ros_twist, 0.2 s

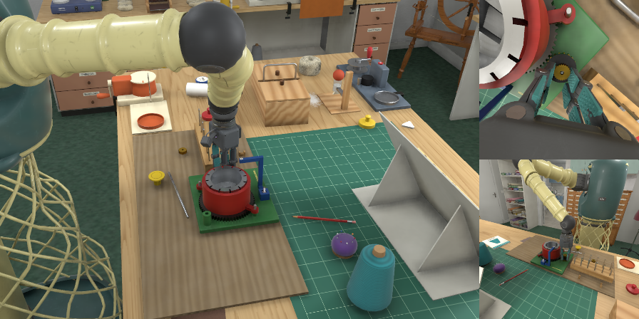R 616 -202 68, 0 0 -100, -18 98 0, 26. Base. Camera 218 -1276 919, 31 75 -58, 92 -38 0

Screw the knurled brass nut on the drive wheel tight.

twist: {linear: {x: 0.003, y: -0.012, z: 0.000}, angular: {x: 0.00, y: 0.00, z: -0.83}}
gripper: {position: 0.021}
cmd_vel: {linear: {x: 0.000, y: 0.000}, angular: {z: 0.00}}
